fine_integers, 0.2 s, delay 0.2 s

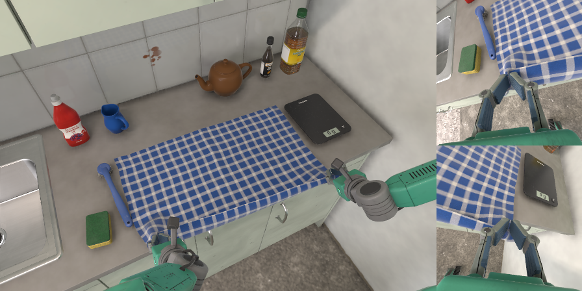R 523 -285 91, 75 -19 -64, -1 -96 27, 3. L 534 259 90, 73 15 -67, 0 -98 -21, 3. Base. Camera 204 230 884, 55 -24 -80, -40 -92 0
52310,-28522,9055,26291,1524,11798,310,53444,25904,8995,-27002,1251,-11657,322,0,0,0

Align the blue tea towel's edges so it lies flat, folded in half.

54095,-28719,11826,27208,1290,9788,18,55070,25616,11993,-27944,923,-9527,3,-19,-52,-1
